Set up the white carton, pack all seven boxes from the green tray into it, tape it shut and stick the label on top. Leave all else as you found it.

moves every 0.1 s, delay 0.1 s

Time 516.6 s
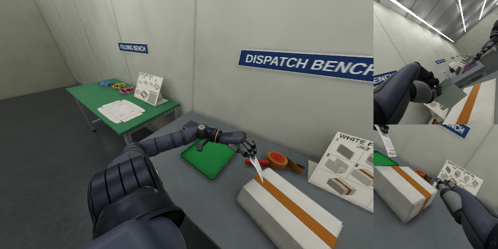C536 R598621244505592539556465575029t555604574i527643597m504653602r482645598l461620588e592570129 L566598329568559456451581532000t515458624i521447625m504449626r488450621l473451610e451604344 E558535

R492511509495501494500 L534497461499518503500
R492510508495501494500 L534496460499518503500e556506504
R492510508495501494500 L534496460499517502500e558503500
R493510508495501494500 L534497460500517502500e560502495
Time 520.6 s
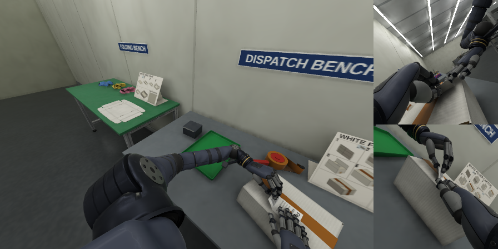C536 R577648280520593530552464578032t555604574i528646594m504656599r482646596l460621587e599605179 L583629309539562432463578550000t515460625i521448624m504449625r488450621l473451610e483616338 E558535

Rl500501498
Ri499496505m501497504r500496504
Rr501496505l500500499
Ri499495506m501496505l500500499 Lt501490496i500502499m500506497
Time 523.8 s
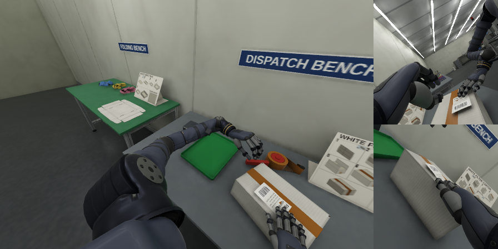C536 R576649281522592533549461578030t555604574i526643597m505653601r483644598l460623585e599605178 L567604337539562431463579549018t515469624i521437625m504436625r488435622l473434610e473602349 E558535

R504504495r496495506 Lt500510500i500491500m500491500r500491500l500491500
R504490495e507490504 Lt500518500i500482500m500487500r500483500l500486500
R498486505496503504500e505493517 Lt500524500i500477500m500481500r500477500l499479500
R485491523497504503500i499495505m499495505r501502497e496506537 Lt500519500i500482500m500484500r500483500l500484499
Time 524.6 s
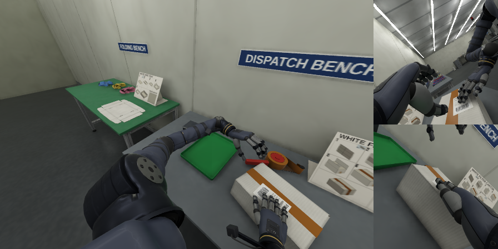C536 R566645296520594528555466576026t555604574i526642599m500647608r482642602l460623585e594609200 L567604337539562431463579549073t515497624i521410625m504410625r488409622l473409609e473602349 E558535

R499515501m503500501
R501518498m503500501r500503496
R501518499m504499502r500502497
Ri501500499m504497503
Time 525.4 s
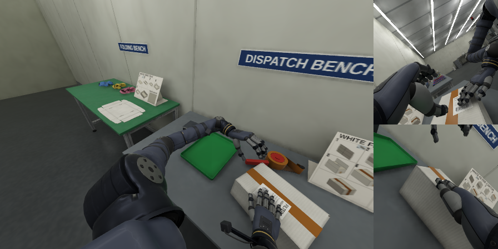C536 R566642296521594528556465575029t555604574i527644597m506651605r483644599l460623585e594608201 L567604337539562431463579549073t515497624i521410625m504409625r488409622l472408608e473602349 E558535

R507468486m499502498r500501498e513485493
R508469486m498502497r500501499
R511468483
R513467477m499501499
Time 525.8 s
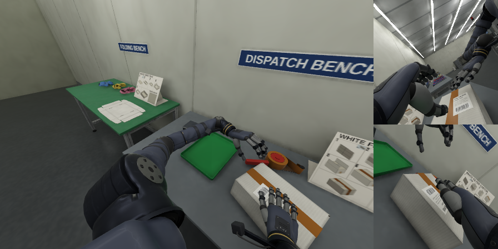C536 R569628290520594528556466576029t555604574i527643597m505652603r482645597l460622585e600602197 L567604337539562431463579549073t515497624i521410625m504409625r488409622l472408608e473602349 E558535

R515467472e516479476
R517467470e516476473
R513475477m500500499
R505489489m500501498
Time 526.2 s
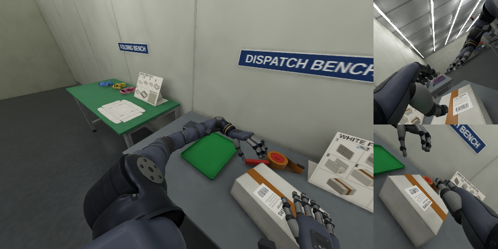C536 R576615278520594528555466576030t555604574i527643597m504654602r482645597l460622585e606594186 L567604337539562431463579549073t515497624i521410625m504409625r488409622l472408608e473602350 E558535

Rm500500499
R500500501m500500501
hold
Rm500499501
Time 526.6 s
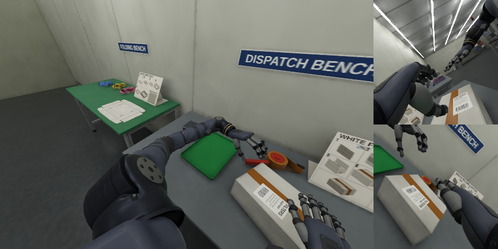C536 R576614277520594528556466576030t555604574i527643597m504654601r482645597l460622585e606593186 L567604337539562431463579549073t515497624i521410625m504409625r488409622l472408608e473602349 E558535

Rm500501499
R499500500 L499499499
Rm500502498
Rm500501498
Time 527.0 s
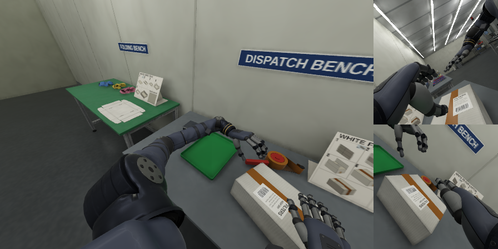C536 R576614277520594528556466576030t555604574i527643597m504655601r482645597l460622585e606593186 L566604337539562431463579549073t515497624i521410625m504409625r488409622l472408608e472602349 E558535

hold
Rm500499500
Rm500499501 L498500502
L488500516
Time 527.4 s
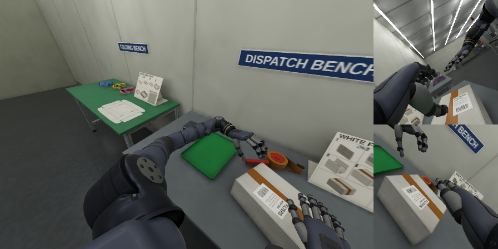C536 R576614277520594528556466576030t555604574i527643597m504654601r482645597l460622585e606593186 L566604337539562431463579549073t515497624i521410625m504409625r488409622l472408608e472602349 E558535

L477500532
L472500538
L472500538e495488507
L473500538e499487507
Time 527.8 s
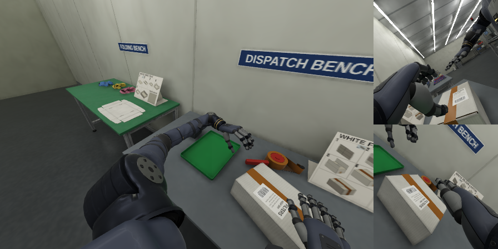C536 R576614277520594528556466576030t555604574i527643597m504654601r482645597l460622585e606593186 L555604353539561431463579549073t515497624i521410625m504409625r488409622l472408608e470598352 E558535

L475499535e503488506
L485499521
L495500506
hold
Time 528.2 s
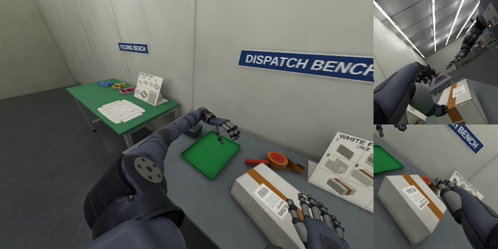C536 R576614277520594528556466576030t555604574i527643597m504654601r482645597l460622585e606593186 L548604362539561431463579549073t515497624i521410625m504409625r488409622l472408608e470595353 E558535

hold
hold
hold
hold
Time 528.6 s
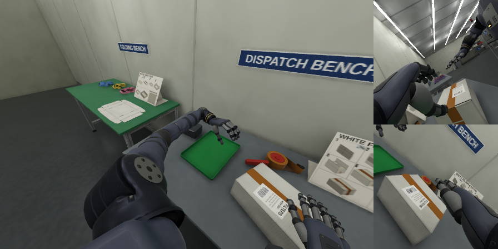C536 R576614277520594528556466576030t555604574i527643597m504654601r482645597l460622585e606593186 L548604362539562431463579549073t515497624i521410625m504409625r488409622l472408608e470595353 E558535

hold
hold
hold
hold
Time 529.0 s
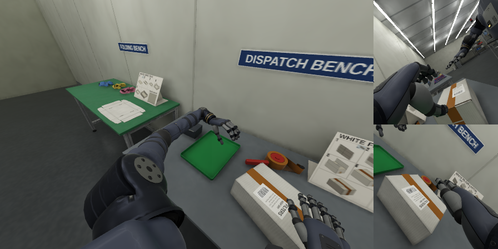C536 R576614277520594528556466576030t555604574i527643597m504654601r482645597l460622585e606593186 L548604362539562431463579549073t515497624i521410625m504409625r488409622l472408608e470595353 E558535

hold
hold
hold
hold
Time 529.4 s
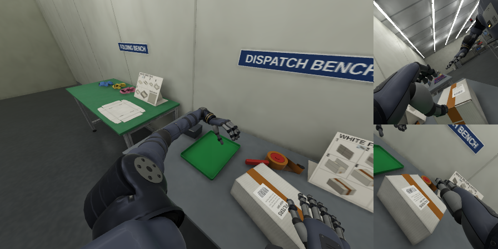C536 R576614277520594528556466576030t555604574i527643597m504654601r482645597l460622585e606593186 L548604362539562431463579549073t515497624i521410625m504409625r488409622l472408608e470595353 E558535

done
